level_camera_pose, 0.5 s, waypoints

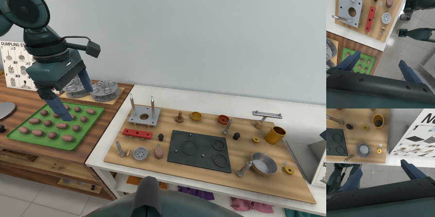R 482 285 212, 0 100 0, 100 0 9, 110. L -233 236 286, 0 100 1, -5 1 -100, 110. Base. Camera 538, 0 68 73, 100 0 0
R621571303500600500600500509110 L442559322500600501495501400110 B500500500

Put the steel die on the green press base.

R614580321519596518579474555110 L441559321500600501492501400110
